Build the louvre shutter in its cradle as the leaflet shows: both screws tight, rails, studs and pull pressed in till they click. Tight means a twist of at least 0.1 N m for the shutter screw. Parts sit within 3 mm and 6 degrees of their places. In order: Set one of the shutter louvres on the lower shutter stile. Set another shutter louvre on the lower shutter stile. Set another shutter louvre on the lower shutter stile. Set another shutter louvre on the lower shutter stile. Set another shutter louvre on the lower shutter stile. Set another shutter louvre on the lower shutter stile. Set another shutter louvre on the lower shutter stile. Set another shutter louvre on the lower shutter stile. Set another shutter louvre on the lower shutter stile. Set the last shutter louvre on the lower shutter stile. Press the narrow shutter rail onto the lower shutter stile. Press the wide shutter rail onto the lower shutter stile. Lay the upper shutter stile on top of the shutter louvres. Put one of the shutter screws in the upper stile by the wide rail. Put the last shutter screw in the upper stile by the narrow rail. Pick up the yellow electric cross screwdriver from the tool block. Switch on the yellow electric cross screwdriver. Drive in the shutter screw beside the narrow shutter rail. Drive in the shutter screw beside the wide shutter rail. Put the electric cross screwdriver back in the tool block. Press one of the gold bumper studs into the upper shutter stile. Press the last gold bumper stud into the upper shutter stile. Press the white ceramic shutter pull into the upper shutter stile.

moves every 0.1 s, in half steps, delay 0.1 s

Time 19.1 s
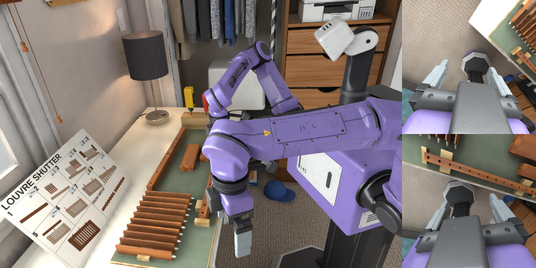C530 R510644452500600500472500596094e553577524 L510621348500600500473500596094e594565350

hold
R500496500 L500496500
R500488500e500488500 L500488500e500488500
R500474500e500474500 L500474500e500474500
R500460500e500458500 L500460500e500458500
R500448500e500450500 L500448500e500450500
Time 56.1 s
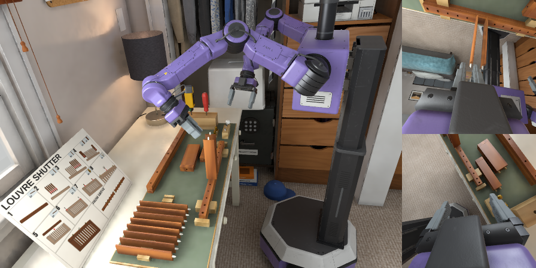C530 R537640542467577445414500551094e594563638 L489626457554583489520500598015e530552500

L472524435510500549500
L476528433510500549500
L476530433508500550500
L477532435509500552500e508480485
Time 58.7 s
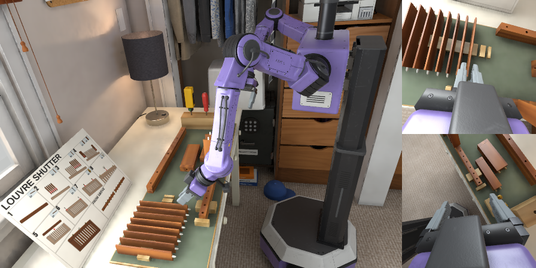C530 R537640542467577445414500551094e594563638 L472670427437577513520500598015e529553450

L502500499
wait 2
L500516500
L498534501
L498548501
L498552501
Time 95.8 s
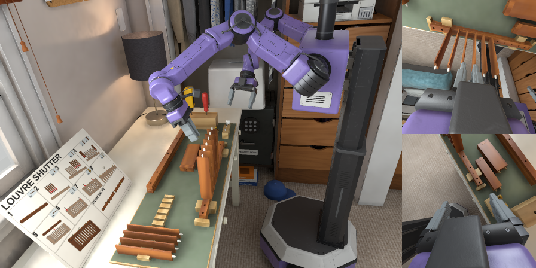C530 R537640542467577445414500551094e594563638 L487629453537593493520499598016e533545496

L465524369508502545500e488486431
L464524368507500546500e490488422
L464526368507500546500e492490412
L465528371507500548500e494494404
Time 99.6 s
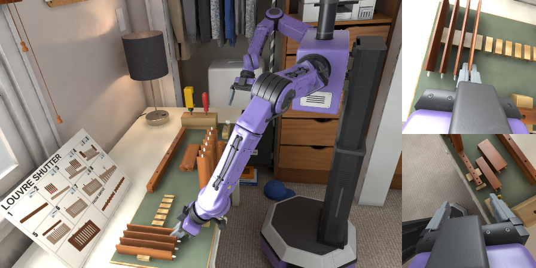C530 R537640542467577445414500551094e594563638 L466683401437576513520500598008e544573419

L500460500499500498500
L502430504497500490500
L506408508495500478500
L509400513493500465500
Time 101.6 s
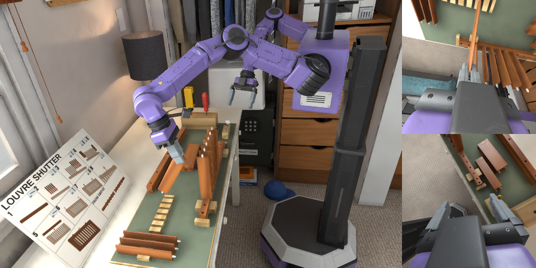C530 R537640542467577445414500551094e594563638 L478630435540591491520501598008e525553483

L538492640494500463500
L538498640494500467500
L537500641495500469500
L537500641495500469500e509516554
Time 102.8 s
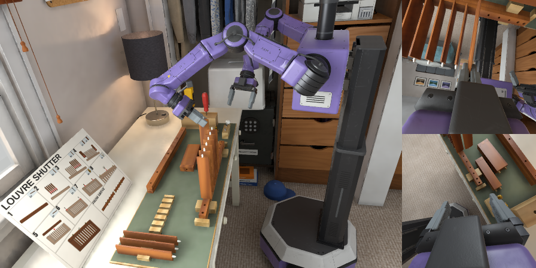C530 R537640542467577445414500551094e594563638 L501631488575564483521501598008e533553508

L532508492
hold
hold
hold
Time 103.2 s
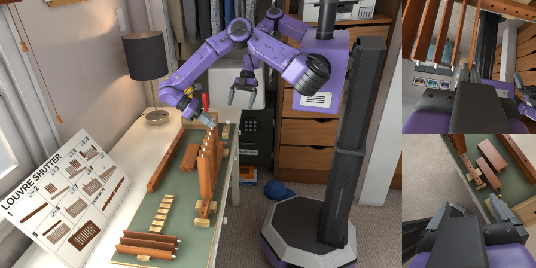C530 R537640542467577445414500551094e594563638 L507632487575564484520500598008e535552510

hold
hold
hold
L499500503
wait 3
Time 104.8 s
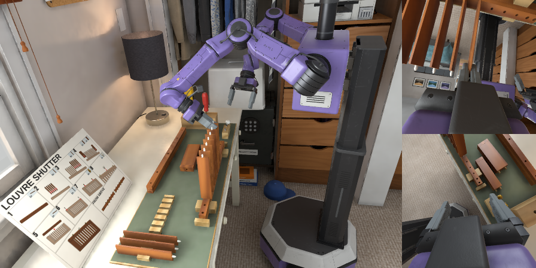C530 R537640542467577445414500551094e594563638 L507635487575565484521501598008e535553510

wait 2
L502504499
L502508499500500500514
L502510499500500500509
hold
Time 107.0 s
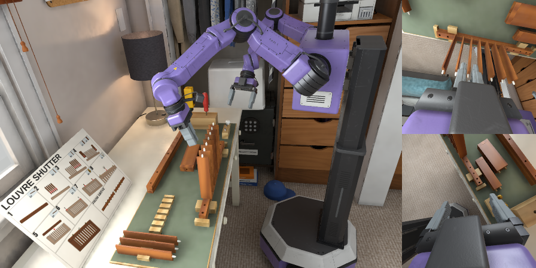C530 R537640542467577445414500551094e594563638 L485630447528596495520500598015e533543492

L464520368505500540500
L464520368505500540500e487500407
L465522369505500540500e489506402
L464528372508500541500e493510393
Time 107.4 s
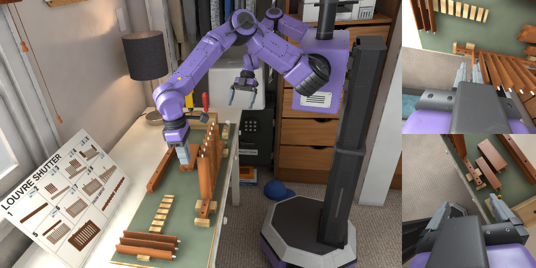C530 R537640542467577445414500551094e594563638 L479634423504600499521500598015e530543477

L464540381507500544500e498514390
L464554394508498545500
L467570413509498547500
L469580433509498547500
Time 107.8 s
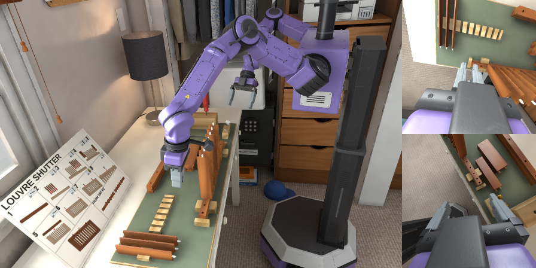C530 R537640542467577445414500551094e594563638 L473640406483598504520500598015e531546458

L471592450508500550500
L473598462507500548500
L475604470507500548500e537560378
L475600475508498545500e541574381
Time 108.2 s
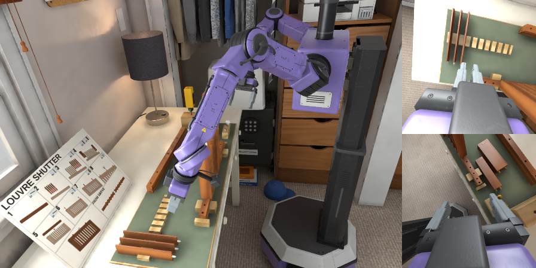C530 R537640542467577445414500551094e594563638 L469655398457590509521500598015e535553439

L481586481508498541500e542576396
L485566485506498533500
L492540493
hold
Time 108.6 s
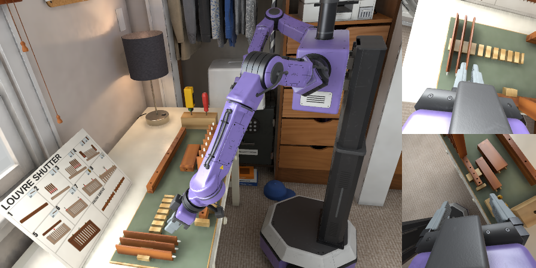C530 R537640542467577445414500551094e594563638 L466669394439578513520500598015e541564424

L498504501
L500500500
hold
hold
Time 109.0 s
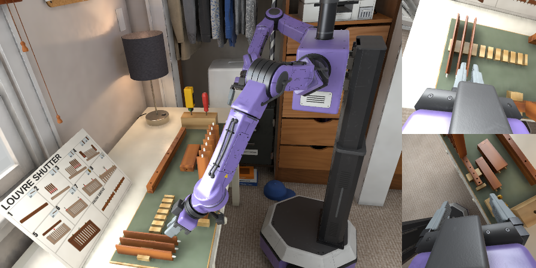C530 R537640542467577445414500551094e594563638 L465670394437577513520500598015e542565424

hold
hold
hold
hold
L499516498
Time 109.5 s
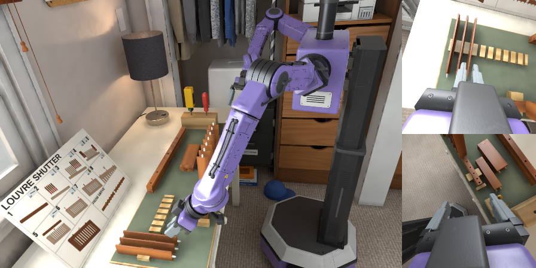C530 R537640542467577445414500551094e594563638 L465670394437577513520500598015e542565424

L499534498501500502500
L500548500
L500552500
L500548500
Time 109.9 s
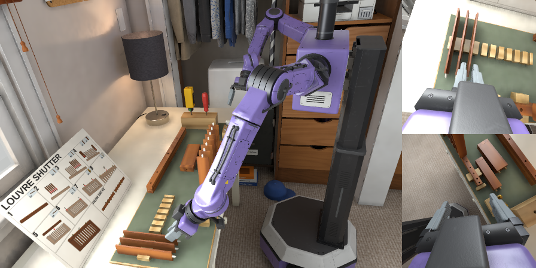C530 R537640542467577445414500551094e594563638 L465678394437576513520500598015e542571421

L502542499
L502530499
hold
hold
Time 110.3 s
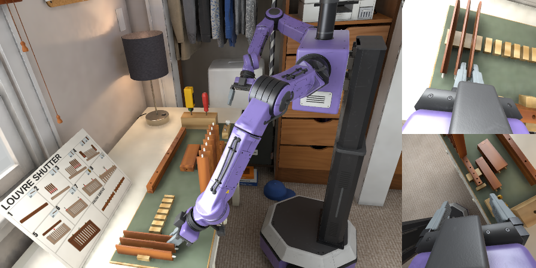C530 R537640542467577445414500551094e594563638 L465683394437576513520500598015e543576419

L501502502
L501500502
L501500502500500500485
hold
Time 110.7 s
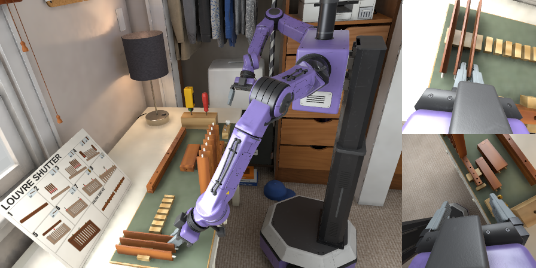C530 R537640542467577445414500551094e594563638 L465683394437576513520500598008e543576419

hold
hold
L500486500
L500462500
L500434504498500492500
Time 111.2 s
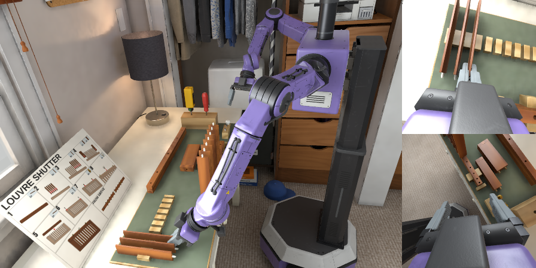C530 R537640542467577445414500551094e594563638 L465681394437576513520500598008e543575420

L507410512496500480500
L511402521494502467500
L514402526491500457500
L516408530491500453500
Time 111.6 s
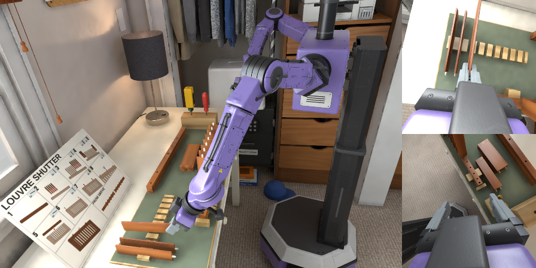C530 R537640542467577445414500551094e594563638 L467664397451587510520500598008e537559432

L516416534489500449500
L518422538489500449500e454468622
L519426540489502449500e461482614
L519428544489500449500
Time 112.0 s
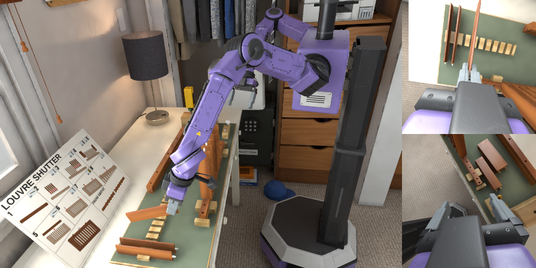C530 R537640542467577445414500551094e594563638 L469652402473596505520500598008e529552452

L520432551489500449500
L521436557489500449500
L523440565490500451500
L524442575490500451500
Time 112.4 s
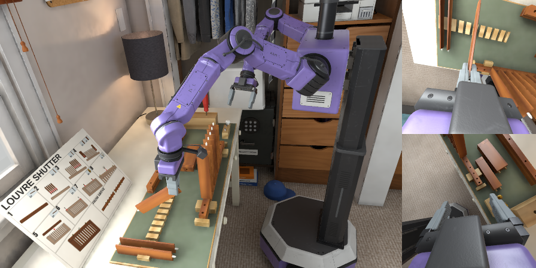C530 R537640542467577445414500551094e594563638 L472641411501600499520501598008e526551465

L526444588492500450500
L529450602491500448500e494508569
L531454615491502448500e496512573
L533462625491502453500
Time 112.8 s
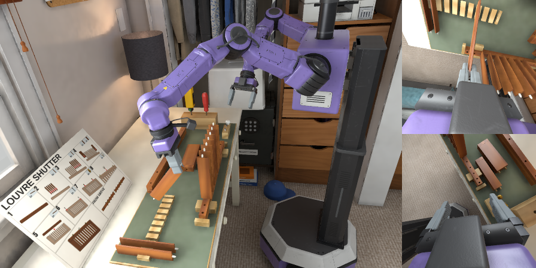C530 R537640542467577445414500551094e594563638 L477632426528596494520501598008e525552477

L535470633491500457500
L536480635493500461500
L536490637493500465500
L536496637495500469500e511508564
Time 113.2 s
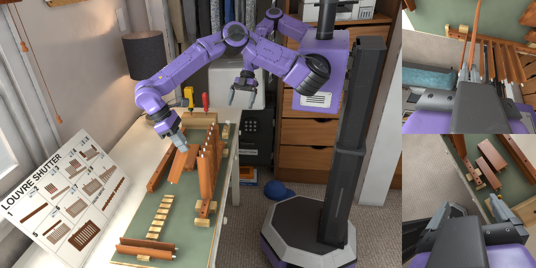C530 R537640542467577445414500551094e594563638 L483628451550586488521501598008e526552488

L536500637496500471500e513510563
L537500639496500471500
L537500639494500472500
L536500637494500472500
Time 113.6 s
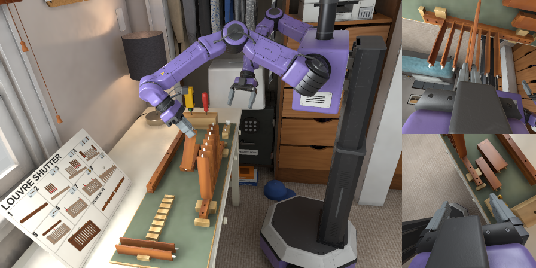C530 R537640542467577445414500551094e594563638 L488628471561578486521501598008e529553499

L536500637495500473500
L538502627498500474500e506518533
L547506609497500477500
L556512576498500483500
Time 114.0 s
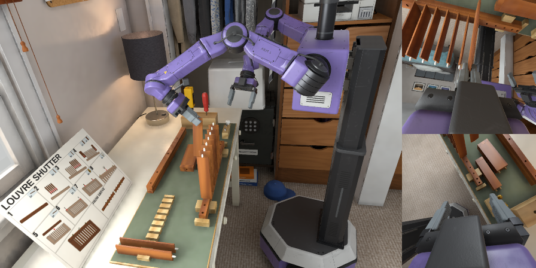C530 R537640542467577445414500551094e594563638 L493628492572568484521501598008e530555505

L568516539499498489500
L571518510
L569516493e531470520
L553514490499500498500e523474508
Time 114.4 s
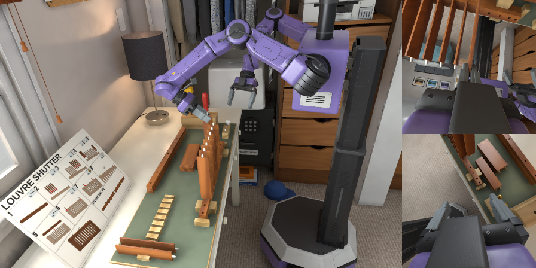C530 R537640542467577445414500551094e594563638 L505631496575565484520500598008e535552510

L532508492e511482499
hold
hold
hold
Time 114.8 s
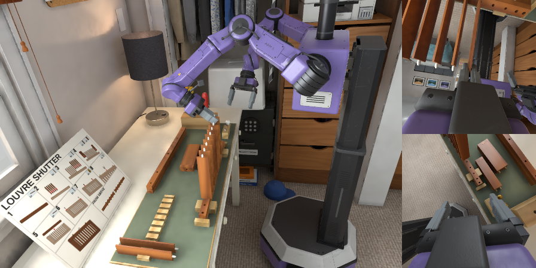C530 R537640542467577445414500551094e594563638 L509632495575564483521501598008e537550510

hold
L503504501501500502500
L504510503e500496496
L504512503502500504500e497494490
L502514504501500502500e494494485
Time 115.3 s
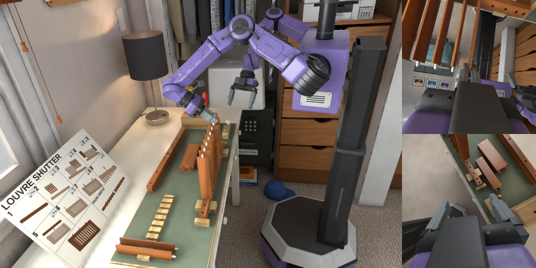C530 R537640542467577445414500551094e594563638 L509634496574565484521501598008e537549509

L501512502
L500512500
L500508500
hold
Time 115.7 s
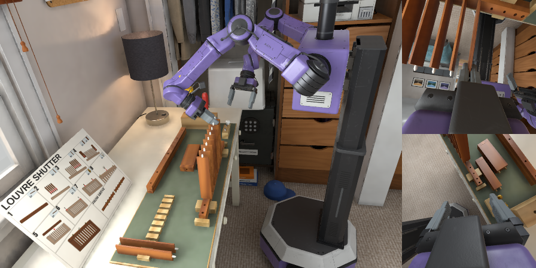C530 R537640542467577445414500551094e594563638 L509635496574565484521500598008e536549508

hold
L500500500
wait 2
L500506500
L499510498500500500514
L499510498500500500509
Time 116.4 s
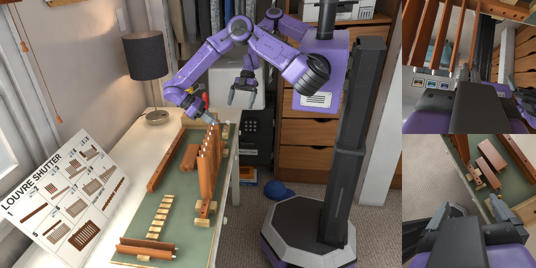C530 R537640542467577445414500551094e594563638 L509636496574565484521501598012e535550508

hold
hold
L498496501
L486480503501500506500
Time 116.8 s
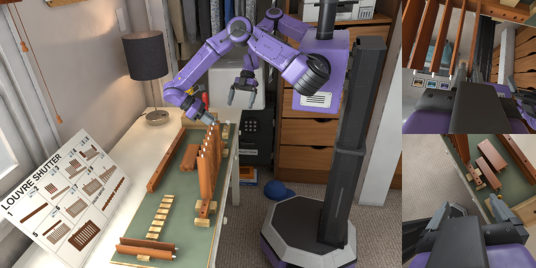C530 R537640542467577445414500551094e594563638 L509637495574565484521501598017e535551508

L469458505503500514500
L447434503506500524503
L434424492507500530500
L436444452507500535496e519462481
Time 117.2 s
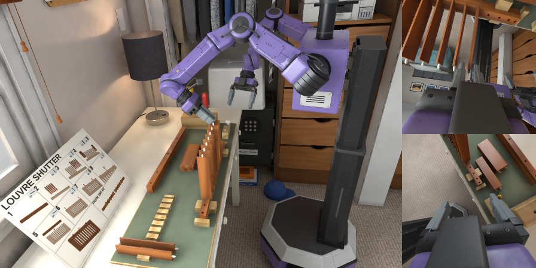C530 R537640542467577445414500551094e594563638 L500627495565575486521500598020e537545506

L447476413507500535500e513470477
L459504379507500535500e506476472
L464516368506500533500e499480464
L466518364506500533500e494484458
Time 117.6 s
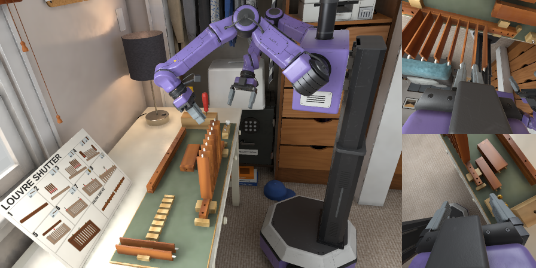C530 R537640542467577445414500551094e594563638 L493626477549586490520500598016e539541501

L467520366506502533500e491486453
L465518367506502533500e488488448
L465518367506502533500e486490440
L464518365506500533500e485494433
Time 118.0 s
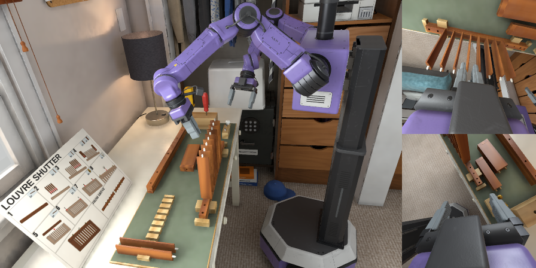C530 R537640542467577445414500551094e594563638 L487629455533594494521500598016e537539492

L466520364504500534500
L466518364504500534500
L465518367504500534500
L465516367506500533500
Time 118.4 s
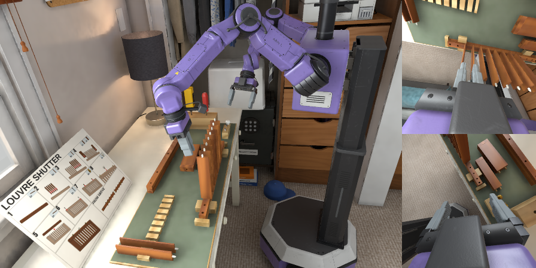C530 R537640542467577445414500551094e594563638 L481632433515599497520500598016e534538479

L464518365506500533500
L464518365507500535500e497516397
L465524367506500537500
L465536374507500539500
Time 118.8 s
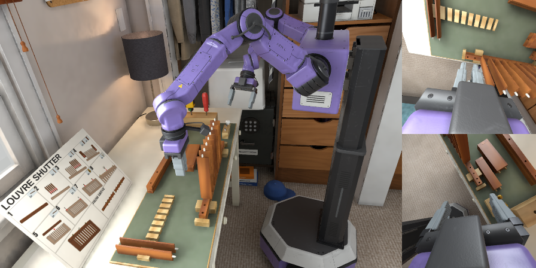C530 R537640542467577445414500551094e594563638 L476635413498600501520499598016e534541462

L464550385507500544500
L465568403508500545500
L468582422507500548500
L469594442508498550500
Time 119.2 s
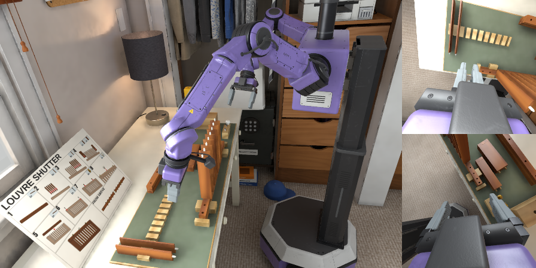C530 R537640542467577445414500551094e594563638 L471645396474596506521499598016e536548443

L472600456508498550500
L473604467510498549500
L476602472509500547500e549596397
L479588477508500541500e541594419
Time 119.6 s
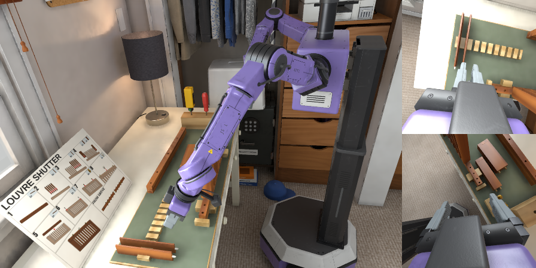C530 R537640542467577445414500551094e594563638 L466663389446584512521499598016e544560424

L483568484506498533500e529580444
L488540490504498520500
hold
L497504499
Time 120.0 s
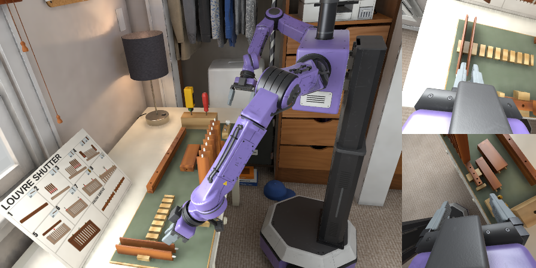C530 R537640542467577445414500551094e594563638 L464670387437577513520500598016e547571417

hold
hold
hold
L500518500
L499534503
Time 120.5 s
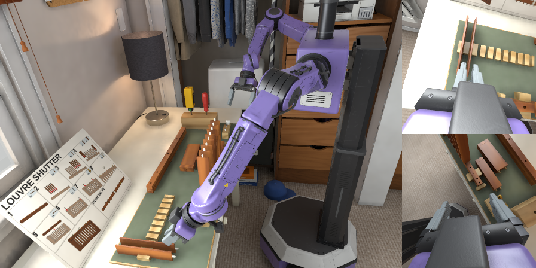C530 R537640542467577445414500551094e594563638 L464671387437576513520500598016e548571417

L499548503498500501500
L498550501
L500550500
L501542497
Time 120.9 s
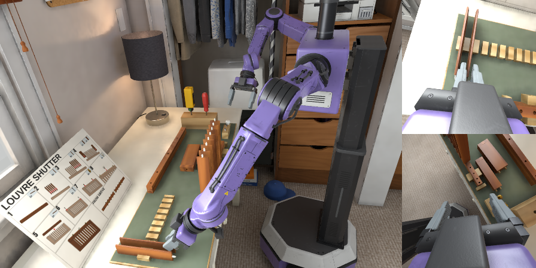C530 R537640542467577445414500551094e594563638 L464680388437576513520500598016e548579415

L502530499
hold
L500506500
hold
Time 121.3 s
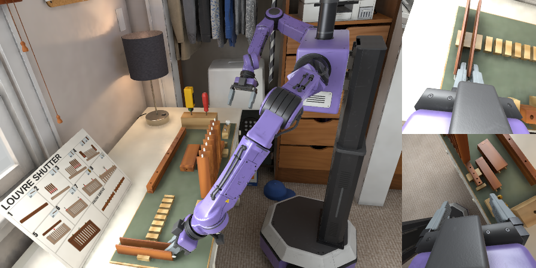C530 R537640542467577445414500551094e594563638 L464683387437576513520500598016e549583414

hold
L500500500500500500485
hold
hold
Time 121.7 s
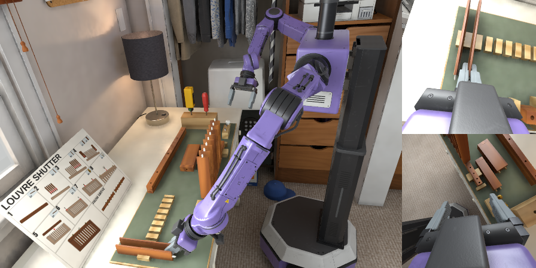C530 R537640542467577445414500551094e594563638 L464683387437576513520500598008e549583414

hold
L500496500
L501476502
L502450504500500496500
L504422512497500486500
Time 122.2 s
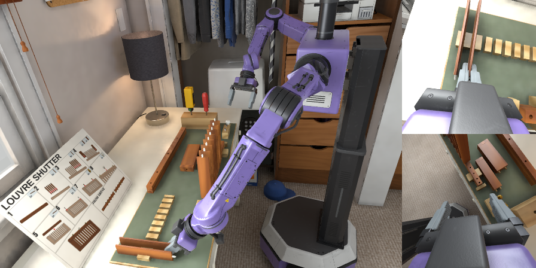C530 R537640542467577445414500551094e594563638 L464680387437577513520500598008e548580415

L509406520495500473500
L514400531492500464500
L518404538491500457500
L519412544491500453500
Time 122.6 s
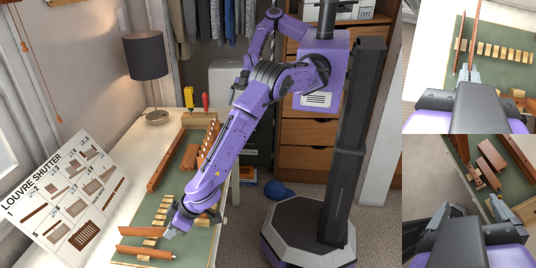C530 R537640542467577445414500551094e594563638 L466663392453588509520501598008e541561426

L519420549490500451500
L521426552490500451500
L520428555490500451500e454468613
L522432559492500450500
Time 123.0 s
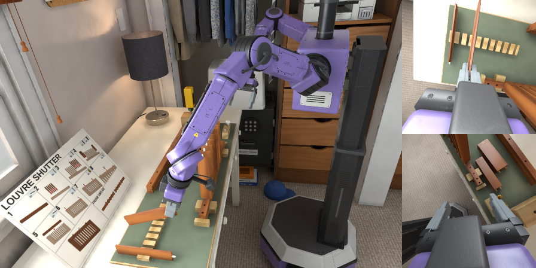C530 R537640542467577445414500551094e594563638 L469650400478598504520501598008e533551445

L523434565491500448500
L525438573491500448500
L525440582490502451500
L527444594490502451500
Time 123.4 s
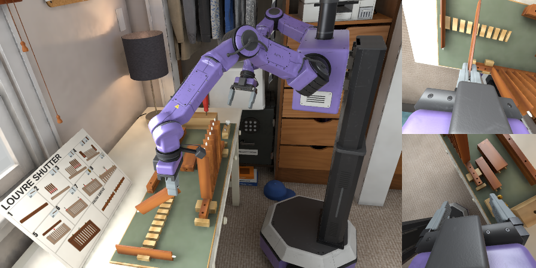C530 R537640542467577445414500551094e594563638 L472641410503600499520500598008e528549460

L529446607490500451500
L532452616490500451500
L533456625491500453500e495504580
L535466629493500456500e497506579
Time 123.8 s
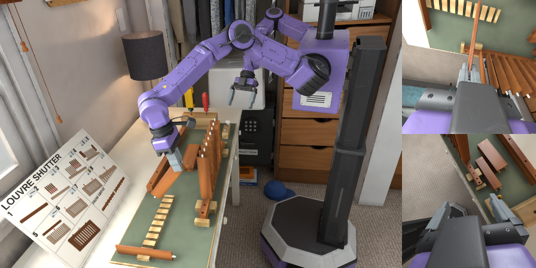C530 R537640542467577445414500551094e594563638 L477632428529596493520501598008e527548473

L535472633492500459500
L536482635495500464500
L536490635495500469500
L536496635497500472500
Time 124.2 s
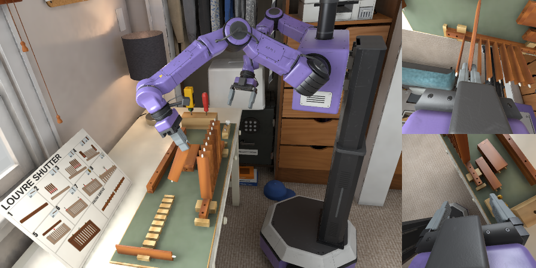C530 R537640542467577445414500551094e594563638 L482628450548587489521501598008e528548486

L536500635495500473500
L536502637496500475500e509512559
L536502635496500475500e509516556
L536502635496500475500e507520551
